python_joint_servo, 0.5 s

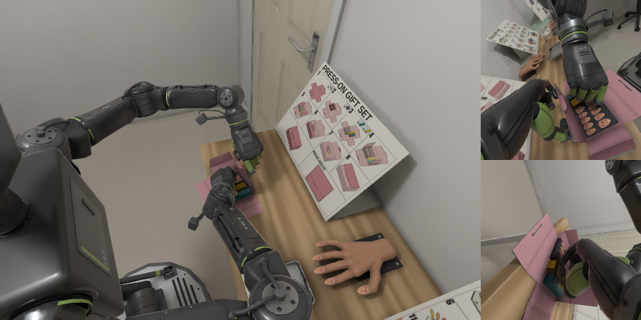R joints 89 18 -111 108 29 -33 24, 449 106 819, 57 12 -81, -7 99 10, 0, tips 17 41 104, 20 51 105, 7 45 63, -10 43 56, -22 42 51. L joints 72 40 -65 86 102 -76 -48, 498 126 876, 0 -1 -100, -1 100 -1, 29, tips 16 -16 107, 16 -77 108, 7 -43 75, -10 -40 67, -21 -39 59. Torso joints 331. Base. Camera 265 -346 1548, 27 58 -77, 90 -44 -2
right.servo_j([1.559, 0.306, -1.933, 1.891, 0.514, -0.583, 0.415])
right.gripper.move(0.000)
right.move_thumb(0.017, 0.041, 0.104)
right.move_index(0.020, 0.051, 0.105)
right.move_middle(0.007, 0.045, 0.063)
right.move_ring(-0.010, 0.043, 0.056)
right.move_little(-0.022, 0.042, 0.051)
left.servo_j([1.249, 0.696, -1.132, 1.508, 1.785, -1.328, -0.843])
left.gripper.move(0.029)
left.move_thumb(0.016, -0.016, 0.107)
left.move_index(0.016, -0.077, 0.108)
left.move_middle(0.007, -0.043, 0.075)
left.move_ring(-0.010, -0.040, 0.067)
left.move_little(-0.021, -0.039, 0.059)
torso.move(0.331)
base.move(0.000, 0.000, 0.000)

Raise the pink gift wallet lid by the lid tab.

right.servo_j([1.531, 0.303, -1.942, 1.878, 0.490, -0.585, 0.416])
right.move_thumb(0.021, 0.061, 0.090)
right.move_index(0.023, 0.033, 0.093)
right.move_middle(0.007, 0.045, 0.062)
right.move_ring(-0.011, 0.044, 0.056)
right.move_little(-0.021, 0.042, 0.051)
left.servo_j([1.256, 0.691, -1.128, 1.494, 1.791, -1.339, -0.847])
left.gripper.move(0.028)
left.move_thumb(0.016, -0.018, 0.107)
left.move_index(0.016, -0.075, 0.108)
left.move_ring(-0.010, -0.040, 0.066)
